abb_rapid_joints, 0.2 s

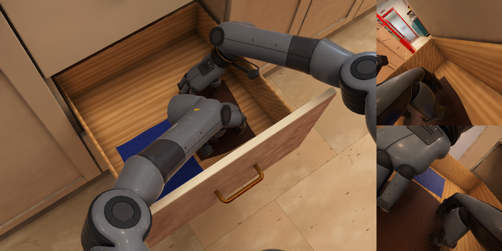R joints 68 42 -87 50 137 -53 -83, 646 -200 457, 0 1 -100, 16 99 1, 44, tips 17 17 124, 26 77 125, 6 77 124, -15 77 121. L joints 84 9 -100 64 125 -33 -49, 511 -183 472, -1 0 -100, 14 99 0, 43, tips 17 -17 124, 26 -77 125, 6 -77 125, -15 -77 121. Torso joints 343. Camera 222 138 1464, 34 -23 -91, -56 -83 1
T_ROB_R: MoveAbsJ [67.5,41.8,-86.8,49.8,136.9,-52.9,-82.5], vmax, fine, tool0;
T_ROB_R: g_MoveTo 44.0;
T_ROB_R: Set_thumb [17.1,16.6,123.5];
T_ROB_R: Set_index [26.3,77.2,125.1];
T_ROB_R: Set_middle [5.6,77.0,124.4];
T_ROB_R: Set_ring [-15.3,77.0,121.1];
T_ROB_L: MoveAbsJ [83.6,9.4,-99.9,63.9,125.3,-33.2,-49.3], vmax, fine, tool0;
T_ROB_L: g_MoveTo 43.3;
T_ROB_L: Set_thumb [17.0,-16.8,123.9];
T_ROB_L: Set_index [26.2,-76.6,124.7];
T_ROB_L: Set_middle [5.6,-76.6,124.6];
T_ROB_L: Set_ring [-15.3,-76.9,121.1];
Set_torso [343.4];

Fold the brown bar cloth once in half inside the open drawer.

T_ROB_R: MoveAbsJ [67.4,40.4,-86.0,47.3,136.6,-54.5,-83.8], vmax, fine, tool0;
T_ROB_R: g_MoveTo 43.7;
T_ROB_R: Set_thumb [17.0,16.9,123.5];
T_ROB_R: Set_index [26.2,77.1,124.4];
T_ROB_R: Set_middle [5.6,76.4,124.3];
T_ROB_R: Set_ring [-15.4,76.3,121.1];
T_ROB_L: MoveAbsJ [82.7,8.8,-99.9,63.0,124.7,-32.8,-49.6], vmax, fine, tool0;
T_ROB_L: Set_thumb [17.0,-16.5,123.9];
T_ROB_L: Set_index [26.3,-76.3,124.9];
T_ROB_L: Set_middle [5.6,-76.7,124.7];
T_ROB_L: Set_ring [-15.3,-76.8,121.1];
